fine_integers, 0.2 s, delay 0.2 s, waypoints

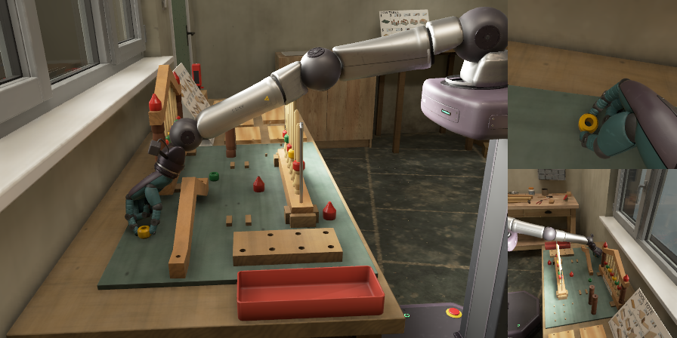R 817 72 30, -4 44 -90, 95 -26 -17, 12, tips 15 29 124, 15 67 125, 6 44 69, -10 40 61, -21 40 55. Base. Camera 583 987 510, -2 -94 -35, -100 3 -3
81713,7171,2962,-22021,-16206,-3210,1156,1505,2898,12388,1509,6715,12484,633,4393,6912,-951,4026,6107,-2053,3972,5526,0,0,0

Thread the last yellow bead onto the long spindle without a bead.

81830,7313,4269,-22117,-16037,-3146,0,1532,3277,12286,1552,6316,12390,633,4393,6612,-951,4126,5907,-2053,3972,5326,-5,-33,-2
